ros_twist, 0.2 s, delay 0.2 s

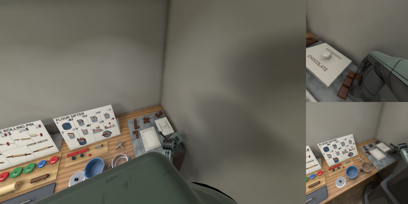R 350 342 46, -4 24 -97, 99 15 0, 10, tips 22 35 130, 24 73 131, 8 55 76, -13 51 68. Base. Head 67 47. Camera 61 73 916, 26 62 -74, 92 -38 0

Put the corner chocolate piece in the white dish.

twist: {linear: {x: -0.069, y: 0.061, z: 0.034}, angular: {x: 0.00, y: 0.00, z: 0.52}}
gripper: {position: 0.000}
thumb: {thumb_x: 0.000, thumb_y: 0.000, thumb_z: 0.000}
index: {index_x: 0.000, index_y: 0.000, index_z: 0.000}
middle: {middle_x: 0.000, middle_y: 0.000, middle_z: 0.000}
ring: {ring_x: 0.000, ring_y: 0.000, ring_z: 0.000}
cmd_vel: {linear: {x: 0.000, y: 0.000}, angular: {z: 0.00}}
head: {pan: 0.00, tilt: 0.00}
